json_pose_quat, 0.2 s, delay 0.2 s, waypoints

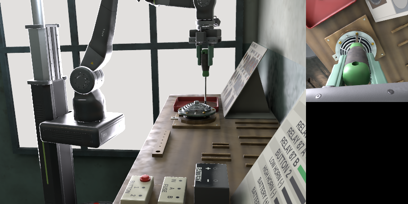R 584 2 221, 0 0 -100, 98 -19 0, 31. Base. Camera 893 -1253 378, -38 90 -23, 92 38 -4
{"arm": {"position": [0.584, 0.002, 0.221], "rotation": [0.000, -0.772, -0.635, 0.000], "gripper": 0.031}, "base": [0.000, 0.000, 0.000]}

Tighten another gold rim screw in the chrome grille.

{"arm": {"position": [0.581, 0.004, 0.217], "rotation": [0.000, -0.944, -0.329, 0.001], "gripper": 0.021}}
